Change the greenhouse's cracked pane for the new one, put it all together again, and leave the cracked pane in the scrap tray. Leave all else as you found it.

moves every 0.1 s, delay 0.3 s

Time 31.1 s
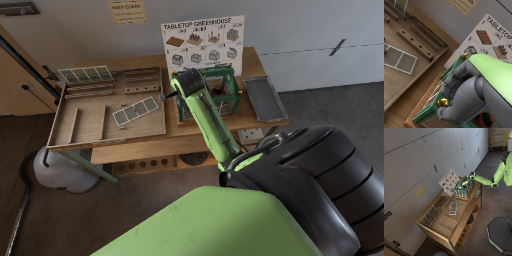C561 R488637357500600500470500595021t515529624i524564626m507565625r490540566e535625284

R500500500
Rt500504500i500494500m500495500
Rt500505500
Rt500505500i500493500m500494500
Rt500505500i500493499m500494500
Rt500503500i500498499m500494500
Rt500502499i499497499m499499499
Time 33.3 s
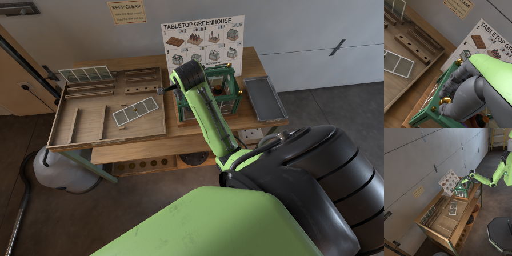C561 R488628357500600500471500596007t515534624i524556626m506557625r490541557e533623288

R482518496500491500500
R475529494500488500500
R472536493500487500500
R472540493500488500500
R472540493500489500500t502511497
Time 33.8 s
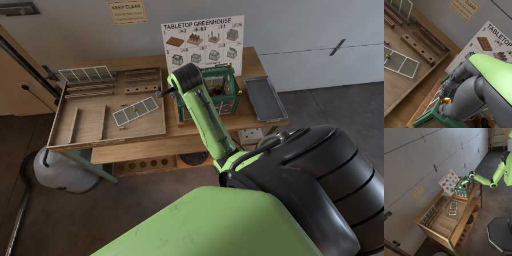C561 R483634356500600500463500593007t515534624i524556626m506557625r490543556e529625283

R473541493500490501500
R473541493501491501500
R473541493501491500500
R476540494500492500500
R483537496
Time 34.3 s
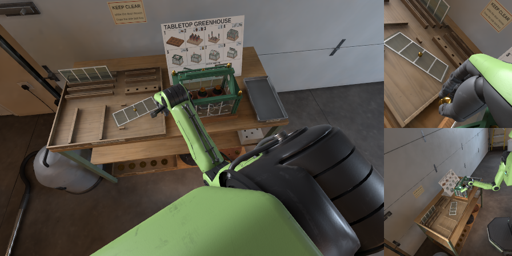C561 R469655353500600500445501583007t515535624i524556626m506557625r490543556e521626274

R490532497500498501500
R496524499
R499516499
R500508500
hold
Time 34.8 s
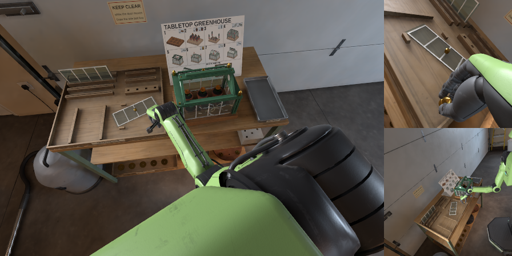C561 R460673351501600500437501578007t515535624i524556626m506557625r490543556e517626273

hold
R501500500500500500500
hold
Rt500505499i499496499m500498500
Rt499500500i500499500m500499500
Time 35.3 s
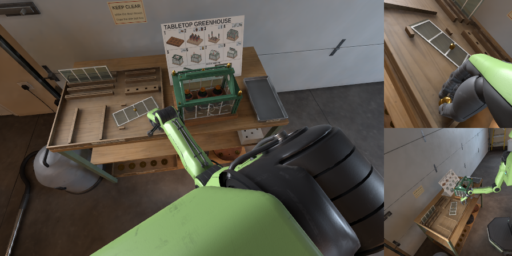C561 R459678351500600500437500578007t515535624i524556626m506557625r490543556e517626273

Rt500499500i500501500m500501500
Rt500497500i500503500m500503500
Rt500496500i500504500m500504500
Rt500494500i500508500m500507500r500499502
Rt501497500m500505500r500499505
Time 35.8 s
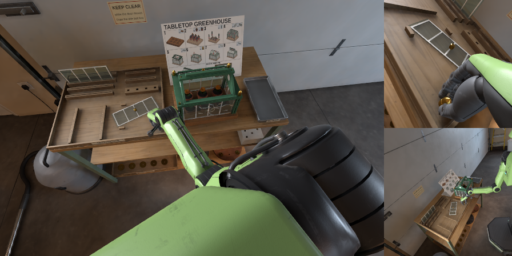C561 R459678351500600500437500578010t514533625i525557626m506558626r490543556e517626273

Ri499504500m500503500r500499506
Ri499500500r500499506
Rr500499505
R500491500t500501500i500499499r500499504
R500476500
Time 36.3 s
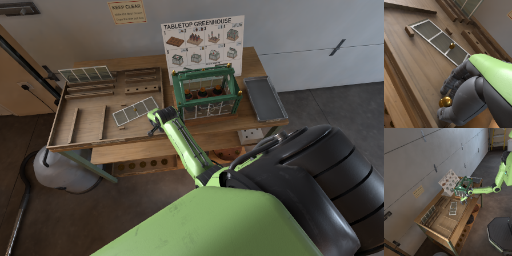C561 R460678350500600500437500578022t515528625i524566626m506565626r490541561e517626273

R501464505500501500500
R505458514500503500500
R510458523500506500500
R513461530500509500500
R514464534500510500500
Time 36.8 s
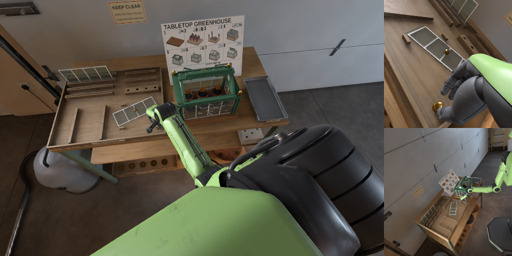C561 R460667352500600500438500578021t515529625i524564625m506565626r490540566e517625275

R515466536500511500500
R516468537500511500500
R517469538500511500500
R517469539500512500500
R517469539500511500500
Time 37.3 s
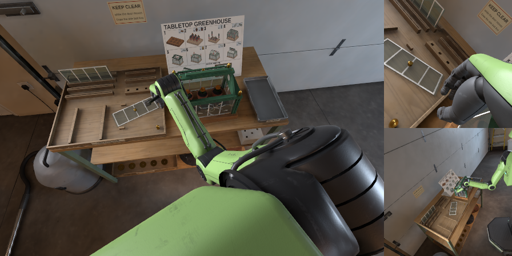C561 R467647369500600500452500588021t515529625i524564625m506565626r490540566e518620292

R517471539500511500500
R518473540500511500500
R517484535500509500500
R513500526500506500500
R508508515
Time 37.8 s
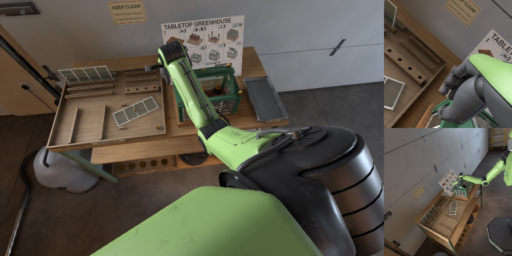C561 R475631389500600500472500596021t515529625i524564625m506565626r490540566e519608310

R504505506501501500500
hold
hold
R500500500
R500505501
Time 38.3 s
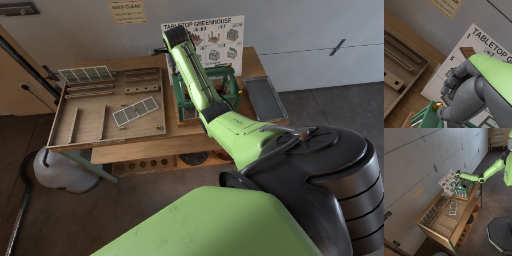C561 R480630399500600500480500598021t515529625i524564625m506565626r490540566e520605314

R500512501
R500516500500499500500
R499517500
R500513500
R500506500
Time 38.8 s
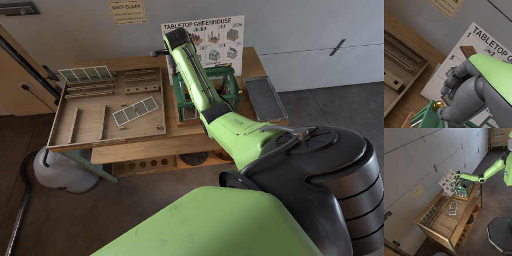C561 R480633399500600500480500598021t515529625i524564625m506565626r490540566e520605314

hold
hold
R500500499t500505500i500496500m500495500
Rt500506500
Rt500506500i500495500m500494500
Rt500506500i500495500m500494500
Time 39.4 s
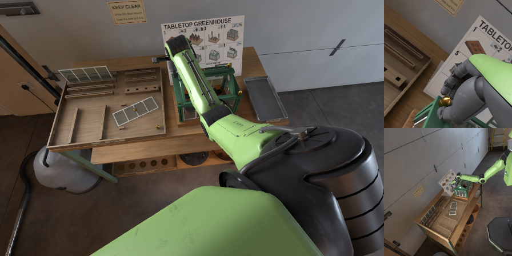C561 R480638399500600500479500598021t515529625i524564625m506565626r490540566e521606313

Rt500501500i500495500m500494500
Rt500503499i500499500m500499499
R500499500t500508497i499498499m500498498r500500499
R500494500t501514495i499497498m500497497r500500497
R500487500t501512496i499495498m500495498
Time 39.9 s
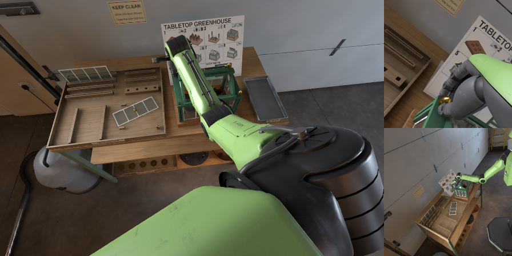C561 R480638399500600500479500598010t515533626i524559626m506557626r490540566e521606313

R499477500i499494498r500500497
R499473500500501500500t501510497r500500497
R500482500m500495498
Ri498493498r500500497
hold
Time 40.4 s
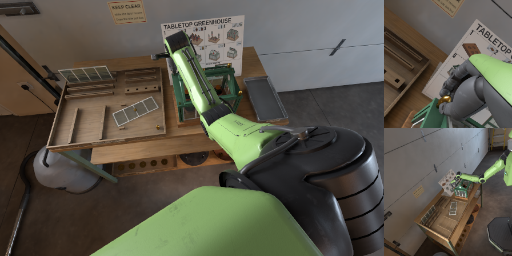C561 R480631399500600500479500598007t515536624i524560626m506558625r490540562e520605315

Rr500501497
R498501498500499500500
R492508489500496500500
R484516478500493500500r500501499
R479526470500490500500
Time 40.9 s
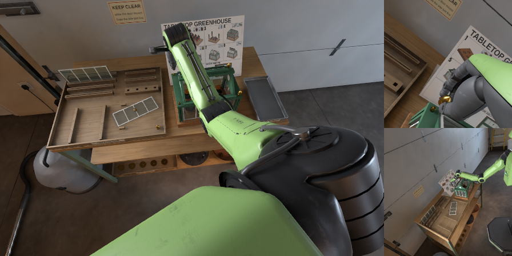C561 R480628399500600500480500598007t515536624i524560626m506557625r490541559e520604315

R476532467500489500500
R476536467500488500500r500501499
R476537468500488500500
R477538468500488500500
R478539469500489500500
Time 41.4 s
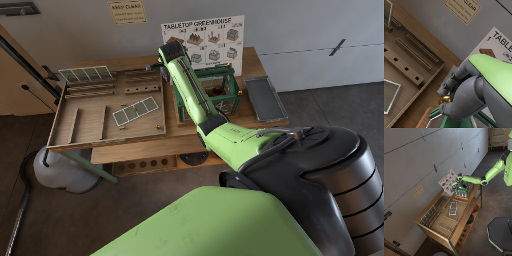C561 R472639388500600500466500594007t515536624i524560626m506557625r490542557e518612306

R479542471500490500500
R481543474500491500500
R487542482500494500500
R493538491
R498530497
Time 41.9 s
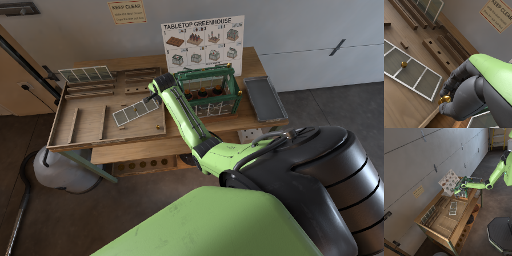C561 R460662370501600500446500584007t515536624i524560626m506557625r490543556e514620289

R499520499
R499509500
hold
hold
Rt501507498i499495498m500498499
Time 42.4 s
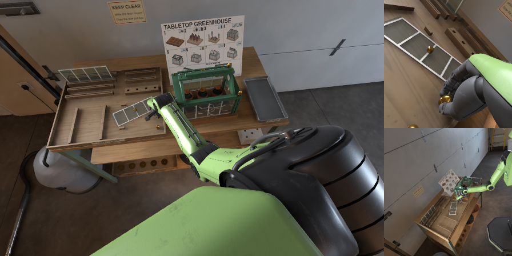C561 R457677367500600500443500582007t515536624i524560626m506557625r490543556e513620288

Rr500500501
Rt501504499i500497499m500499499
Rt500501500i500500501m500499500r500500499
Rt500499500i500501500m500501500r500500499
Rt500497500i499503500m500503500
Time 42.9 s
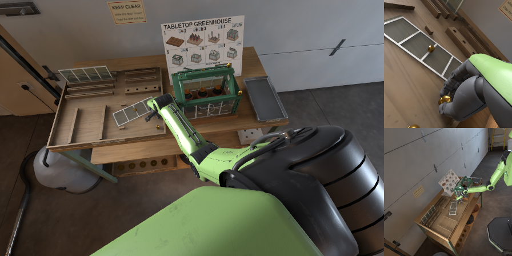C561 R457678367500600500443500582008t515536624i524560625m506557625r490543556e513620288

Rt500496500i499504500m500504500
Rt500495500i500505500m500507500r500499503
Ri500502500m500505500r500498506
R500500500r500497507
Rr500499506
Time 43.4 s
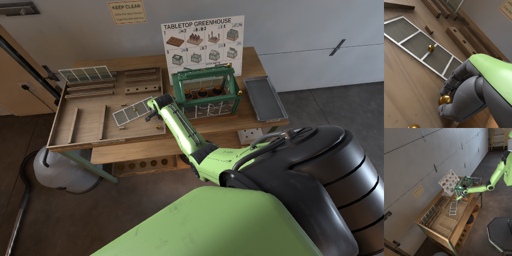C561 R457678367500600500443500582015t515532625i523564626m506561625r490543556e513620288

Rr500500504
R500491500r500500503
R500474500500500500500
R500459500
R500450500
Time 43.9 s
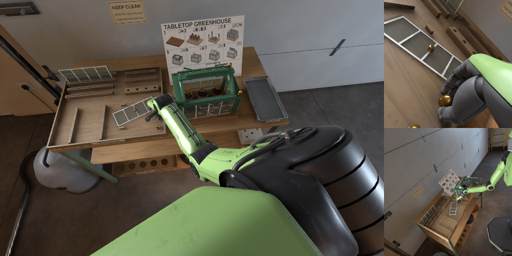C561 R457678367500600500443500582021t515529625i523565626m506565625r490540564e513620288

R499446500500499500500
R499445500
R503445500
R507446500499502500500
R516449500499505500500
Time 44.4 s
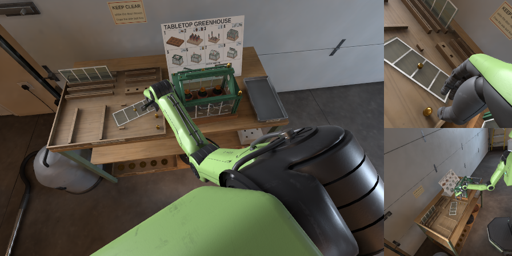C561 R457654367500600501442499582021t515529625i523565626m506565625r490540566e512620289

R526454499499508500500
R537464498500512500500
R545476498500515500500
R549488498499518499500
R550495498499519499500
